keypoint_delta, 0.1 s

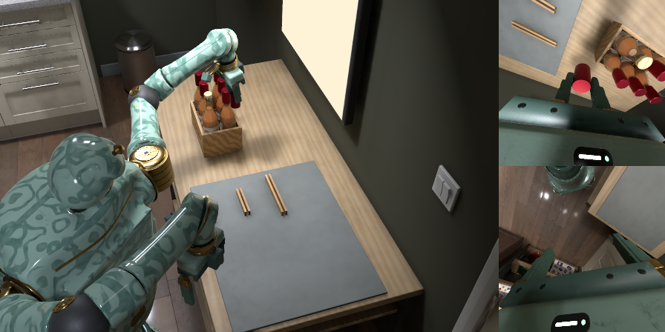R -109 980 666, 0 100 0, 48 0 88, 110. L -59 1029 1395, 15 99 8, -50 1 87, 32. Base. Camera 2161, -1 69 72, 100 1 0

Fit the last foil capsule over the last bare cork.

R500500500 L463489539514499475484499529 B500500500
